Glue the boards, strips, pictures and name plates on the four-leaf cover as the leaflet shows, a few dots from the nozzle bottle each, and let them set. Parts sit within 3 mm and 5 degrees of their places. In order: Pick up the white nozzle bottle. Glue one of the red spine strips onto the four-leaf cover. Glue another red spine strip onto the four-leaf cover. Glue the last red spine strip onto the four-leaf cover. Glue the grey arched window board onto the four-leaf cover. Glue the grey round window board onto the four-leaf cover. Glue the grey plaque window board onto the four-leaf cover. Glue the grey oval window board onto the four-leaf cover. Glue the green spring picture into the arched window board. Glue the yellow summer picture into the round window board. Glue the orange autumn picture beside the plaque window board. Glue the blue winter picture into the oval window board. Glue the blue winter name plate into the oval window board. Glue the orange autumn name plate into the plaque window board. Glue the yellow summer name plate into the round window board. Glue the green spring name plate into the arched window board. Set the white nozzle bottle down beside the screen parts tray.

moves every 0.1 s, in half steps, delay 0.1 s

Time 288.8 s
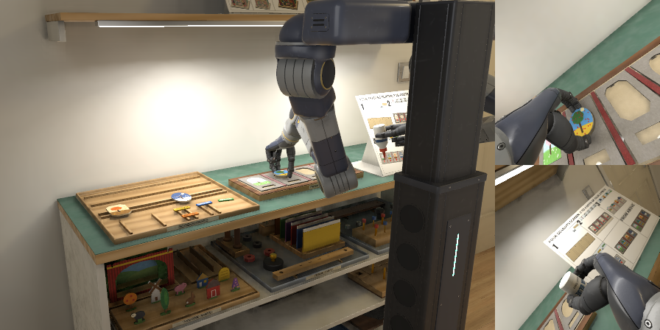C516 R613582631413522543544500590033t515522624i523570625m506570625r490542557l478541553e675553517 L531612625499600500554500416054t516489624i524420626m506420625r490458557l478458552e556586530

Lt500503500i500497500m500497500
Lt500504500i500495500m500496500
Lt500505500i500494500m500494500r500500502l500500501
Lt500503500r500501504l501502503
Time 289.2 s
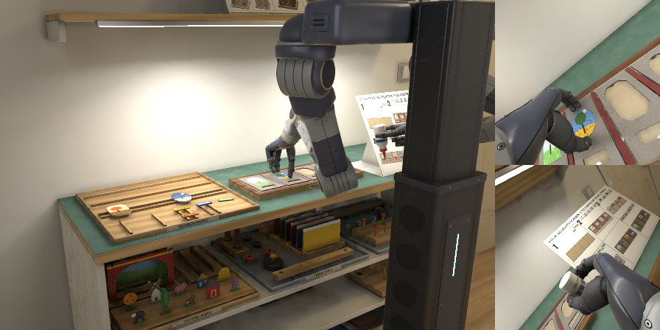C516 R613582631413522543544500590033t515522624i523570625m506570625r490542557l478541553e675553517 L531612625499600500554500416063t516493624i524415626m506416625r490458558l478458553e556586530

Lt499501500l500501502
Lr500499504l501503504
Lr500499503
Lr500500502l501501503
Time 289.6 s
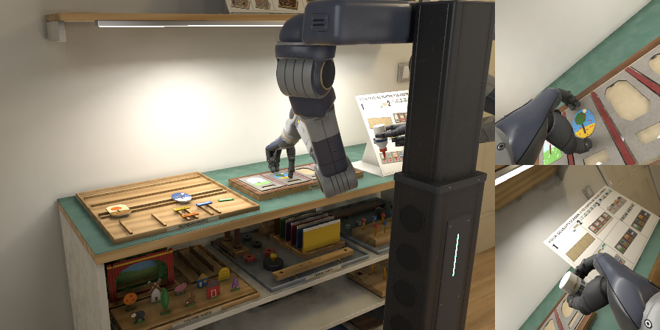C516 R613582631413522543544500590033t515522624i523570625m506570625r490542557l478541553e675553517 L531612625499600500554500416067t515494624i524413626m506413625r490458563l479461557e556586530

Lr500500502
Lr500501501l500500501
Lr500501501l500500501
Lr500501501l500500501
hold
Lr500501501
L500496497
L500490497r500501501
L499490498
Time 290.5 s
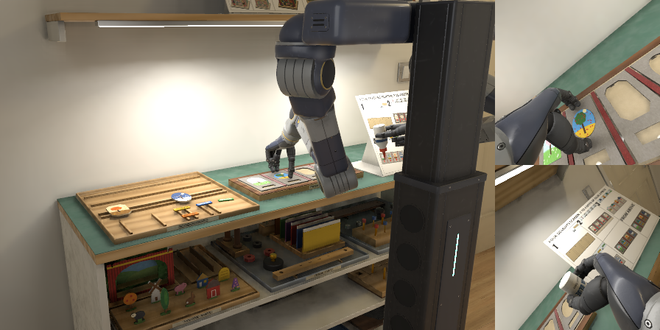C516 R613582631413522543544500590033t515522624i523570625m506570625r490542557l478541553e675553517 L531611625499600500554500416067t515494624i524413626m506413625r490460566l479461559e556586530

L499494498
hold
hold
L498498501t500491500i500507500m500508500
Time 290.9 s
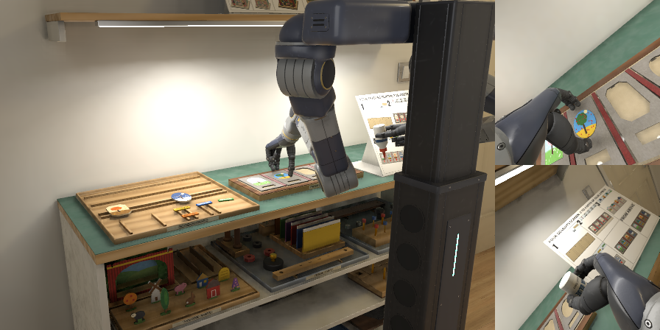C516 R613582631413522543544500590033t515522624i523570625m506570625r490542557l478541553e675553517 L531610626499600500554500416067t515494624i524413626m506413625r490460566l479461559e556586531

L496498505t500487500i500511500m500512500
L495498506t500488500i500511500m500512500
Rt502508499 L495500506t500489500i500512500m500512500
Lt500491500i500513500m500512500
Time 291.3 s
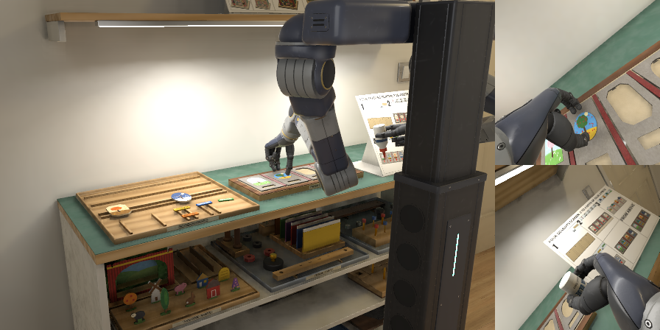C516 R613582631413522543544500590033t515522624i523570625m506570625r490542557l478541553e675553517 L530610627499600500554500416041t515481624i524425626m506426626r490460566l479461559e557585532

Lt500491500i500513500m500512500
L499502498t500491500i500507500m500506500
L499504498t500500499i500503499
L499504496t500495499i500505499m500504499r500500498l500499499
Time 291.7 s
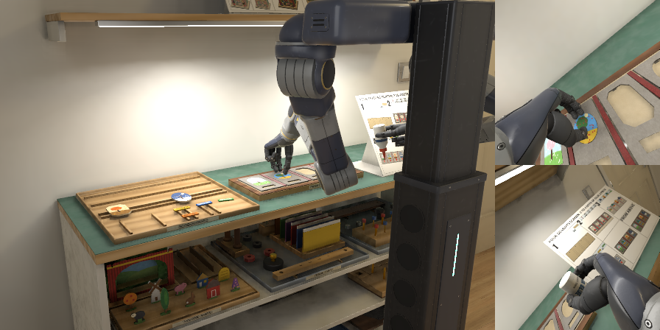C516 R613582631413522543544500590033t515522624i523570625m506570625r490542557l478541553e675553517 L530611628499600500554500416021t515472624i524436626m506436626r490460566l479461559e557585532

L499504496t500499500i500501500m500501500r500499500l500500501
Lt500496500i500502500m500502499r500500499l500499500
Lt500494499i500502499m500503499r500500497l500499498
Lt499500500i500500499m500501500r500500501l501500500
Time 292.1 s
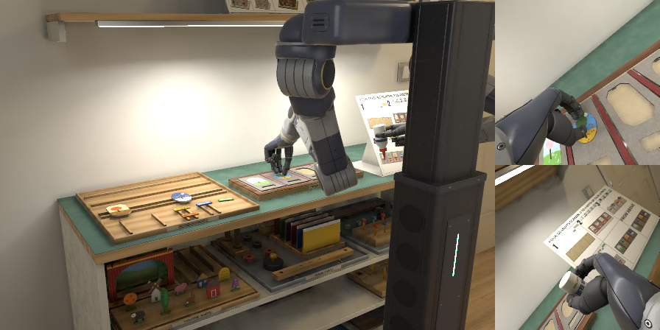C516 R613582631413522543544500590033t515522624i523570625m506570625r490542557l478541553e675553517 L530611627499600500554500416016t515470624i524439625m506438625r490460565l479461559e556586532

Lt500497500i500501500m500502500r500500501l501500500
Lt500503501i500497501m500498501l500501502
L499500498t500498499i500501500m500500499l499500500
L499502498t500501500i500499500m500498500l500500501
L500502497
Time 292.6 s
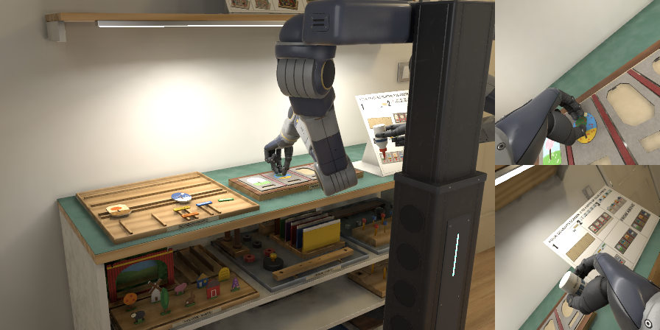C516 R613582631413522543544500590033t515522624i523570625m506570625r490542557l478541553e675553517 L530612628499600500554500416013t515467623i524439625m506439624r490460566l478461559e556586532

L500502497t500501501
L500502497
L499504498
Rt500507499
hold
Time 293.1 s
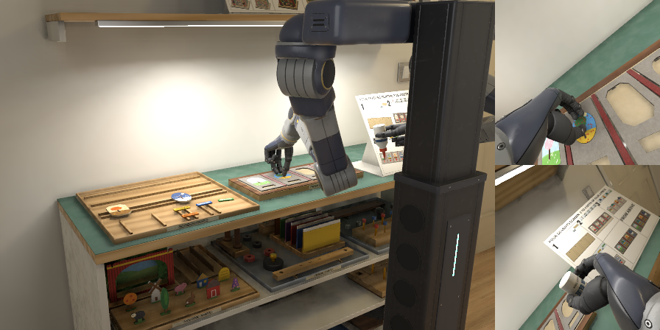C516 R613582631413522543544500590033t515522624i523570625m506570625r490542557l478541553e675553517 L530612628499600500554501416015t515468624i524438625m506438625r490460566l479461560e556586532

hold
L499496498
L498494497
L498494497
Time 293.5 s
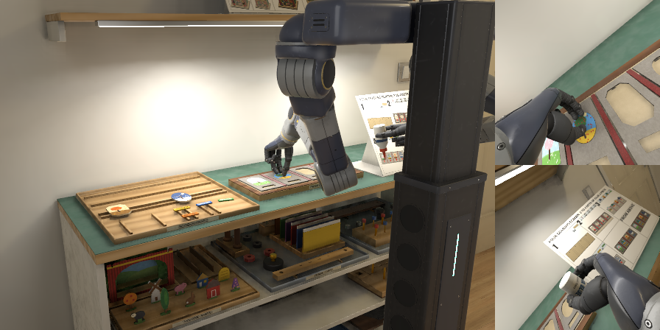C516 R613582631413522543544500590033t515522624i523570625m506570625r490542557l478541553e675553517 L530612628499600500554500416015t515468624i524438625m506438625r490460566l479461560e556586532

hold
hold
L500498497
L500496497t500504500i500495500m500495500
L496486495t500513500i500487500m500487500
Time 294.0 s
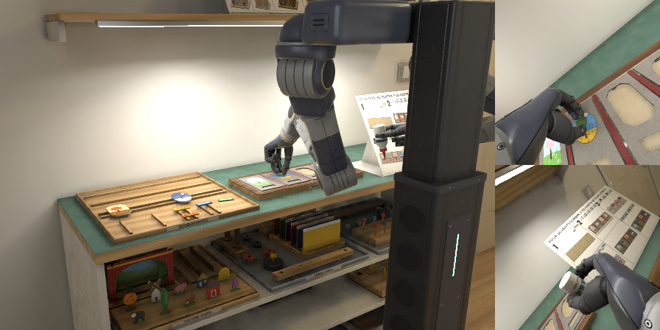C516 R613582631413522543544500590033t515522624i523570625m506570625r490542557l478541553e675553517 L530611627499600500554500416016t515469624i524438625m506437625r490460566l479461560e556586532

L487474492t500521500i500480500m500481500
L466474481t500526500i500475501m500476501
L445480469t500524500i500478500m500476500
L430488460500502497500i500484500
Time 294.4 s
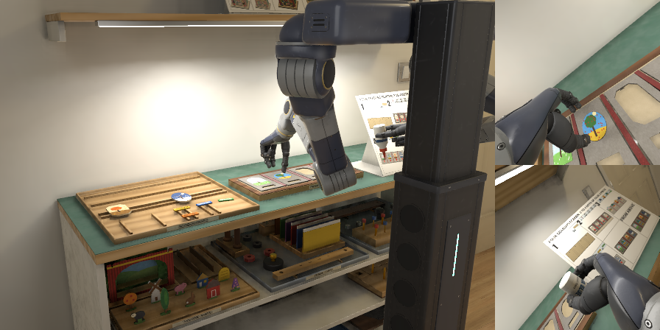C516 R613582631413522543544500590033t515522624i523570625m506570625r490542557l478541553e675553517 L523606624499600500554500416069t515495625i524411626m506411626r490460566l479461560e555586532

L426490458
R492498499 L426492458
R483500500501496502500 L426494458500502500500t500501500
R471500501501494502500 L426494458e483504498
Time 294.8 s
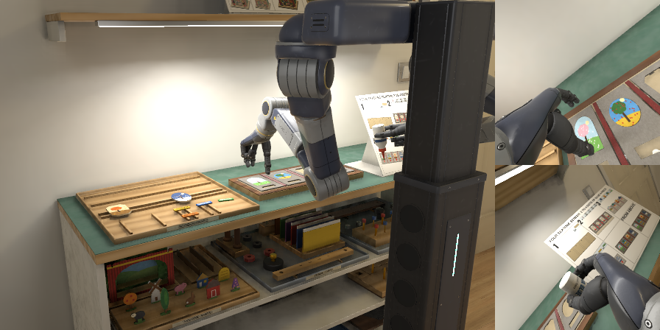C516 R611582631412522542543500590033t515522624i523570625m506570625r490542557l478541553e675554518 L507605615500600500553500415086t515503625i524403626m506403625r490460566l479461560e549589530

R463500500501494502500 L425494456
R458500501501494502500 L427496455
R457500502501492502500 L428498454
R454500502500492500500 L428498454
